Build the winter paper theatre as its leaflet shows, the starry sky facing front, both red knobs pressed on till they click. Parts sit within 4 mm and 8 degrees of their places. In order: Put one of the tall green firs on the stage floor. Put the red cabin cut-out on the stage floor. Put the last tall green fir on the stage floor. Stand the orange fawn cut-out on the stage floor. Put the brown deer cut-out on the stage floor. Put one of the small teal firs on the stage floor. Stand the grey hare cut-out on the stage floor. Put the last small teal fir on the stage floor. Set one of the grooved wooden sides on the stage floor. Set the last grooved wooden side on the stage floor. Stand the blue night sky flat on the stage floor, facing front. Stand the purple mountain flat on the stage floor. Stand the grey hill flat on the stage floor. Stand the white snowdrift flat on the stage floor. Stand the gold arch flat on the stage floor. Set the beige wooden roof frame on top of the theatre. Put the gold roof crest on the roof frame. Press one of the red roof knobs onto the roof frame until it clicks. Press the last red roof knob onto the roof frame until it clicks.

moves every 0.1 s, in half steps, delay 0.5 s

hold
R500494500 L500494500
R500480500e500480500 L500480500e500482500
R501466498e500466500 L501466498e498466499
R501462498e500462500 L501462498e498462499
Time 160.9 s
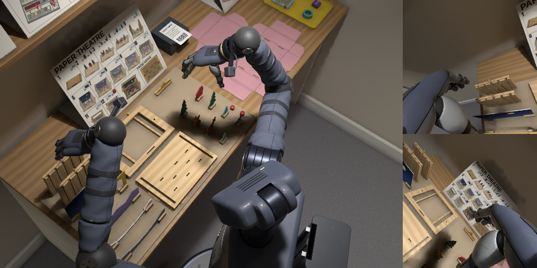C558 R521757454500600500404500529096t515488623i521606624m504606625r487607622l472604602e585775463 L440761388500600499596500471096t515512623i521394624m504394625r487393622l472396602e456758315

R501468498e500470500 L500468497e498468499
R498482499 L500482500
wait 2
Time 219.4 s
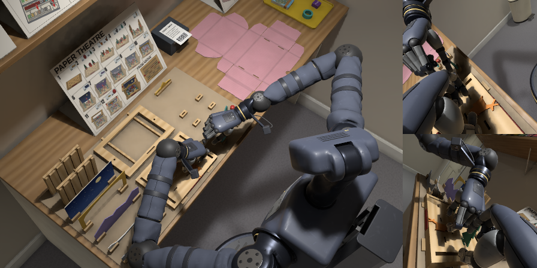C558 R531816433456587477423450460018t515523624i515570626m506544574r490540566l479539560e638755479 L519827416500600499424500435019t517477606i517429608m506456574r490460566l479461560e482796328

R540474567498496499500
R530482548
R512492520
R500500503500500500500
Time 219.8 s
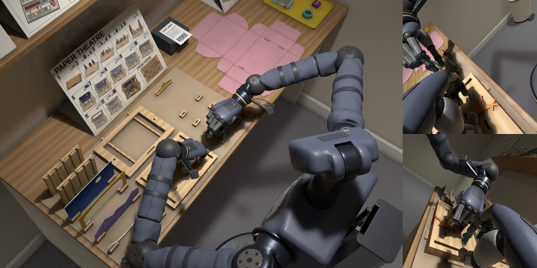C558 R536814442460585465437447443018t515523624i515570626m506544574r490540566l479539560e640756478 L519827416500600499424500435019t517477606i517429608m506456574r490460566l479461560e482796328

hold
hold
L500506500
L500516500
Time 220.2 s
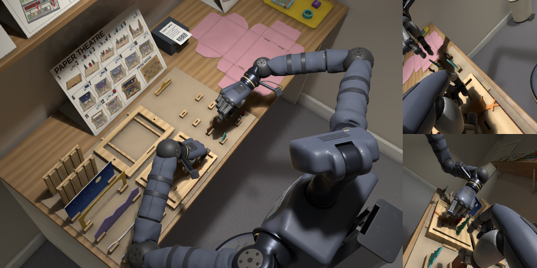C558 R543809454461585464439447442018t515523624i515570626m506544574r490540566l479539560e647755476 L519827416500600499424500435019t517477606i517429608m506456574r490460566l479461560e482796328

L498522499
L498524499
L501526498502500501500
L501524498
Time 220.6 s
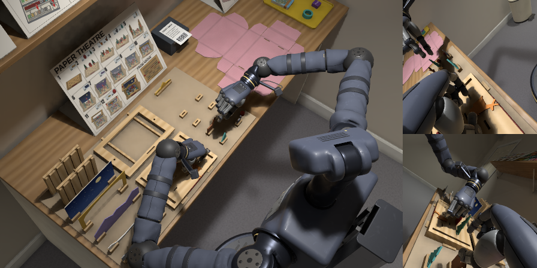C558 R543809454461585464439447442018t515523624i515570626m506544574r490540566l479539560e647755476 L519827416500600499424500435019t517477606i517429608m506456574r490460566l479461560e482796328

L500516500
hold
hold
Lt501495500i501505500
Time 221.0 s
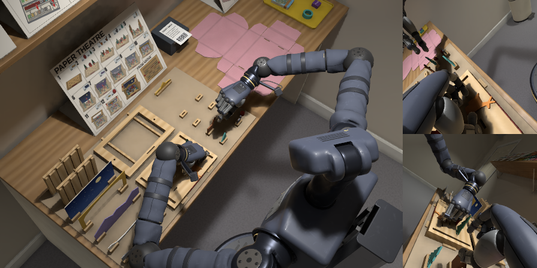C558 R543809454461585464439447442018t515523624i515570626m506544574r490540566l479539560e647755476 L519832416500600499424500435019t517477606i517429608m506456574r490460566l479461560e483798327

hold
hold
Li500504501
Li499500500
Lt500498500
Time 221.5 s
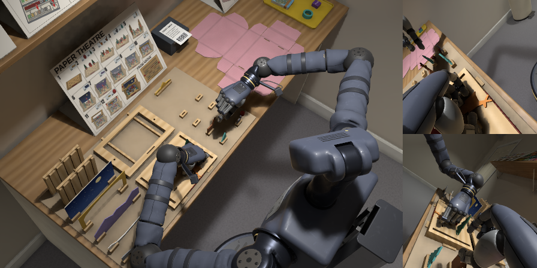C558 R543809454461585464439447442018t515523624i515570626m506544574r490540566l479539560e647755476 L519834416500600500424500435019t517477606i517429607m506456574r490460566l479461560e484799326

Lt500497500i500499500
L498494499t500496500
L500486500
L502480501t500497500
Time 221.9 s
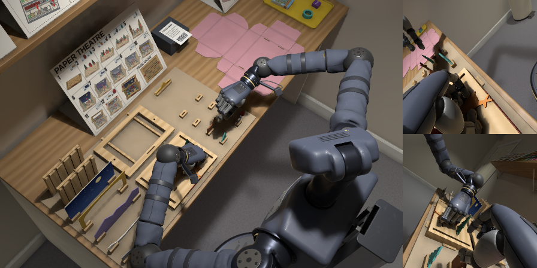C558 R543809454461585464439447442018t515523624i515570626m506544574r490540566l479539560e647755476 L519834416500600500424500435012t517472606i518434607m506457574r490460566l479461560e484799326

L500480500
L500480500
L500484500t500499500
L501490498t500502499i500502499m500500499l500500499
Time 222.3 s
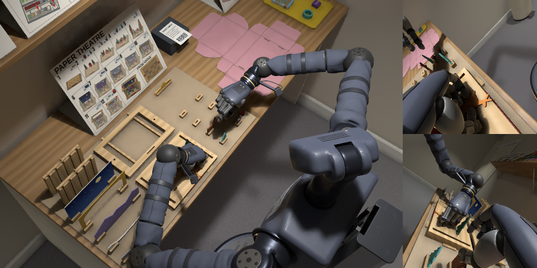C558 R543809454461585464439447442018t515523624i515570626m506544574r490540566l479539560e647755476 L519834416500600500424500435010t518469606i517433607m506457574r490460566l479461560e484799326

Lt500500499i500504499m500500497r500500497l500500497
L500500500t500498500i501504500m500500501r500501500l500501500
Li500504501m500500501r500500501l500500501
Li500504501
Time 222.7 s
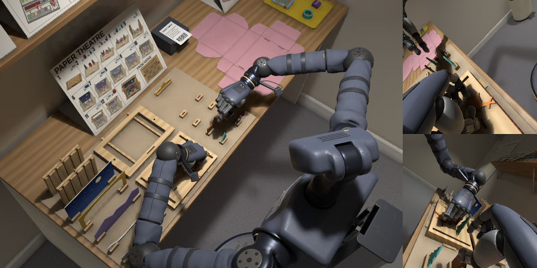C558 R543809454461585464439447442018t515523624i515570626m506544574r490540566l479539560e647755476 L519830416500600500424500435007t518466606i517433607m506457574r490460566l479461560e483797327

Li500504500
Lt500499500i501505500
Lt500502500i501505500
Lt500504500i501505500
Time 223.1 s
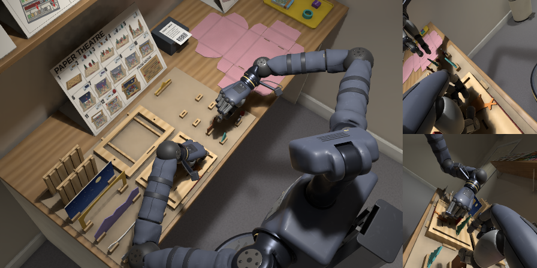C558 R543809454461585464439447442018t515523624i515570626m506544574r490540566l479539560e647755476 L519829416500600500424500435005t518466606i518436607m506457573r490460564l478461558e483797327

Li500505500
Lt500501500i500503500
Lt500496499i500501499r500500499l501500499
L500496500t500497500i500502499r499500500l501500500
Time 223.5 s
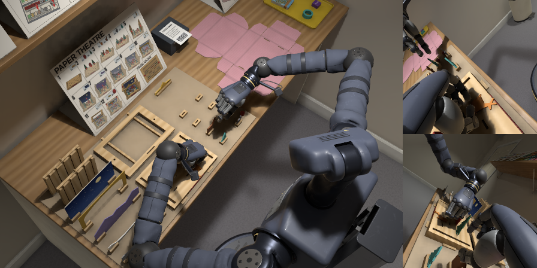C558 R543809454461585464439447442018t515523624i515570626m506544574r490540566l479539560e647755476 L519829416500600500424500435000t518464606i518441608m506457574r490460566l478461560e483797327

L500476500t500496500i500502500r500500501
L497450500t500496500r500500501
L496432502t500496500
L494424501t500496500
